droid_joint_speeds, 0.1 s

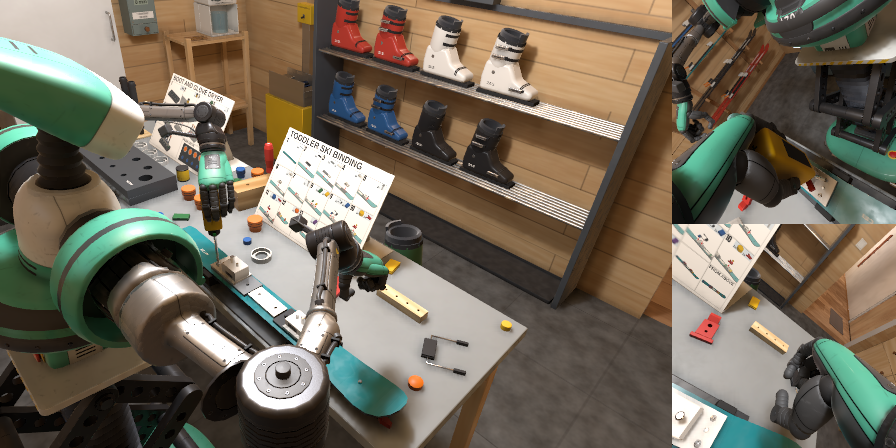R joints 41 94 -37 134 63 -60 50, 430 -298 176, 1 1 -100, 100 1 1, 7, tips 17 31 106, 18 63 107, 7 44 74, -10 40 66, -21 39 60. L joints 97 57 -84 116 128 -78 -64, 345 97 223, -2 -2 -100, 53 85 -3, 36, tips 15 -21 124, 21 -72 125, 4 -71 126, -12 -64 121, -28 -68 109. Torso joints 256. Base. Camera -128 -750 817, 61 57 -55, 71 -71 5

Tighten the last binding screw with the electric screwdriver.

[0.00, 0.00, 0.00, 0.00, 0.00, 0.00, 0.00, 0.93, 0.000, 0.000, 0.000, 0.000, 0.000, 0.000, 0.000, 0.000, 0.000, 0.000, 0.000, 0.000, 0.000, 0.000, 0.000, -0.07, 0.00, -0.03, 0.00, -0.06, 0.04, -0.04, 0.79, 0.000, 0.000, 0.000, 0.000, 0.000, 0.000, 0.000, 0.000, 0.000, 0.000, 0.000, 0.000, 0.000, 0.000, 0.000, 0.000, 0.000, 0.000, 0.00]
